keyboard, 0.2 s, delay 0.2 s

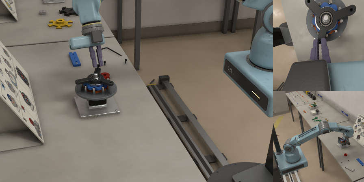R -102 622 1266, 20 87 -46, -93 3 -35, 7. Base. Camera 743, 1 49 87, 100 -2 0

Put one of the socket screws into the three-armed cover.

> x2
